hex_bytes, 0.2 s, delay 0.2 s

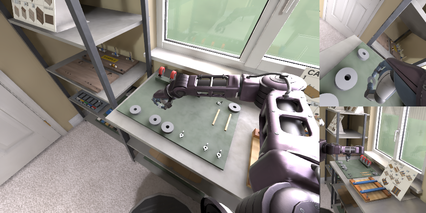R 0 478 415, 0 100 1, -78 0 62, 9, tips 15 23 91, 15 53 92, 6 37 54, -9 35 48, -18 35 44. Base. Head -15 49. Camera 552, 0 75 66, 100 0 0

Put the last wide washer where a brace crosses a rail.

76253D7B47FF8086ABFFF800800800800800800800800800800800800800800800800800800800800
